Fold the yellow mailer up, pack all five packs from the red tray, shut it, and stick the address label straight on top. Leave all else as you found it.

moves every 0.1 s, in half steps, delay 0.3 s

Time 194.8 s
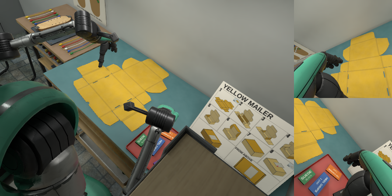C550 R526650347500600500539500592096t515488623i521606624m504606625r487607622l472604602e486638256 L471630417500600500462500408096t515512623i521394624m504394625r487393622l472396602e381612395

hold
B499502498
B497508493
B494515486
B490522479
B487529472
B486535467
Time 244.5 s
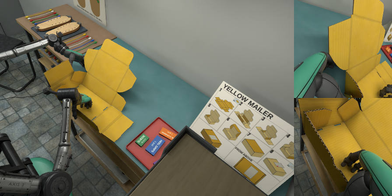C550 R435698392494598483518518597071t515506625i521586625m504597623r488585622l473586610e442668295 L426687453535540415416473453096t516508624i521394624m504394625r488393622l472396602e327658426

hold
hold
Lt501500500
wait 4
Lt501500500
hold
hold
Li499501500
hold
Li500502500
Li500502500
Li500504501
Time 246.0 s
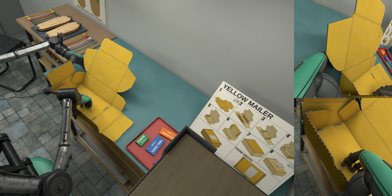C550 R435698392494598483518518597071t515506625i521587625m504597623r488585622l473586610e442668295 L427686451537535414416472453096t516508623i521395624m504394625r488393622l472396602e328659424

hold
Lt501500500i500503501
Li500503501
Li500504501
hold
Li500503501
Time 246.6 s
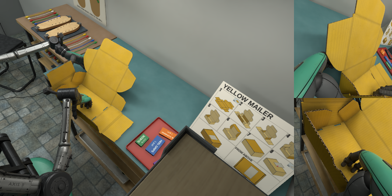C550 R435698392494598483518518597071t515506625i521587625m504597623r488585622l473586610e442668295 L427686451537535414416472453096t516508623i521400625m504394625r488393622l472396602e328659424

L504502500499500502500
hold
Li501495499
Li501491498
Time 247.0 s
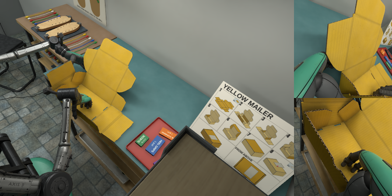C550 R435698392494598483518518597071t515506625i521587625m504597623r488585622l473586610e442668295 L427686451537535414416472453094t516508623i520404626m504394625r488393622l472396602e328659424

Lt501500500i500491498
hold
Li500498499
hold
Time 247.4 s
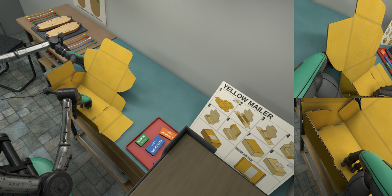C550 R435698392494598483518518597071t515506625i521587625m504597623r488585622l473586610e442668295 L427686451536534413416472453096t516508623i521397625m504394625r488393622l472396602e328659424

hold
hold
Lt501500500
hold
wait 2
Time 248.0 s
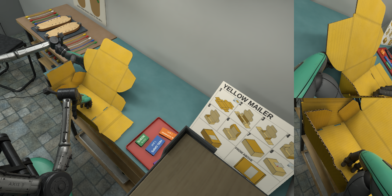C550 R435698392494598483518518597071t515506625i521587625m504597623r488585622l473586610e442668295 L427686451536534413416472453096t515508623i521398625m504394625r488393622l472396602e328659424

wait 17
Lt502500500
L505496489496498495500t500496502i500503500m500505500r500505500l500503502
R498534489 L509484470484494488500i500503500e474524488
L509482460475490484500i500497499m500505500r500504500l500503502
L504488457471486486500t501496500i500494498m501500500r500504500l500503502
L493498460470482491500t501488501i500498499m500501500r500504500
L485504457474482493500t501481501i500505501m500503500
